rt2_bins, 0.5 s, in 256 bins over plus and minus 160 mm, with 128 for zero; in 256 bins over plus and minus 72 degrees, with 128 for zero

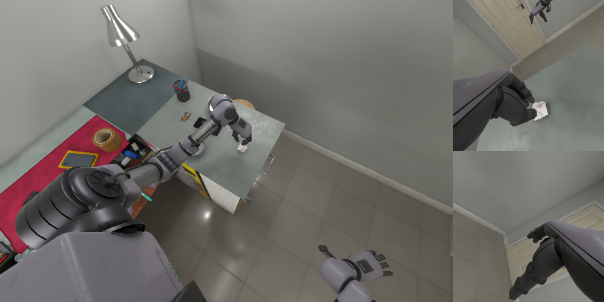R 534 -364 217, 26 -48 -84, 89 -21 40, 96, tips 15 -12 123, 26 105 124, 5 106 125, -16 106 122, -40 102 103. L 502 311 273, 0 1 -100, -48 88 1, 12, tips 15 -34 124, 22 -60 125, 5 -60 126, -11 -40 66, -27 -38 60. Base. Camera 199 48 967, 28 34 -90, 78 -63 0

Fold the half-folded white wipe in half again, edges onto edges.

0 128 128 128 128 128 128 0 128 128 128 128 128 128 128 128 128 128 128 128 128 128 128 133 125 98 126 127 116 224 128 128 128 128 128 128 128 128 128 128 128 128 128 128 128 128 128 128
